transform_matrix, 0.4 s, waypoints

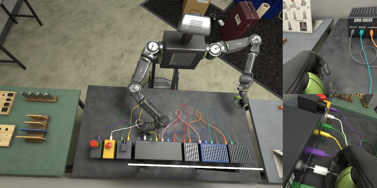R 595 -245 38, 35 -5 -93, -17 -98 -1, 0, tips 17 37 106, 19 52 108, 7 45 63, -10 43 56, -22 41 51. L 366 452 116, 24 -30 -92, -78 -63 0, 5, tips 18 -32 107, 18 -61 108, 7 -44 74, -10 -40 66, -22 -39 60. Base. Camera 790 -333 1258, -40 5 -92, -1 100 6
right matrix: 0.919 -0.173 0.353 0.595 -0.166 -0.985 -0.051 -0.245 0.357 -0.012 -0.934 0.038; gripper: 0.000; thumb: 0.017 0.037 0.106; index: 0.019 0.052 0.108; middle: 0.007 0.045 0.063; ring: -0.010 0.043 0.056; little: -0.022 0.041 0.051
left matrix: 0.578 -0.779 0.241 0.366 -0.720 -0.626 -0.299 0.452 0.383 -0.001 -0.924 0.116; gripper: 0.005; thumb: 0.018 -0.032 0.107; index: 0.018 -0.061 0.108; middle: 0.007 -0.044 0.074; ring: -0.010 -0.040 0.066; little: -0.022 -0.039 0.060
base: 0.000 0.000 0.000

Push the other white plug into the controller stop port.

right matrix: 0.905 -0.195 0.377 0.610 -0.189 -0.980 -0.055 -0.244 0.380 -0.021 -0.925 0.040; thumb: 0.018 0.044 0.103; index: 0.021 0.045 0.104; little: -0.021 0.041 0.051
left matrix: 0.578 -0.779 0.240 0.365 -0.720 -0.626 -0.298 0.452 0.383 -0.001 -0.924 0.117; middle: 0.006 -0.044 0.073; little: -0.021 -0.039 0.059
